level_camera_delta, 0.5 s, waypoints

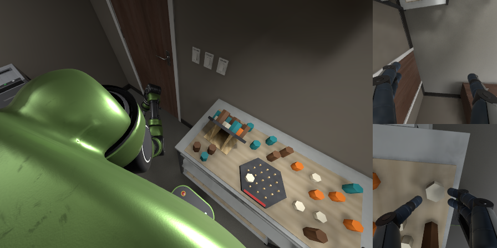R 725 780 -207, 0 100 0, -48 0 -88, 49, tips 0 -34 145, 12 32 146, -12 32 146. L -266 761 595, -6 97 23, -75 11 -66, 126, tips 0 75 145, 12 -74 147, -12 -74 147. Base. Camera 849, 0 84 54, 100 0 0

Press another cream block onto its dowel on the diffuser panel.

R497524500500500500507t500496500i500504500m500504500 L500500500 B500500500
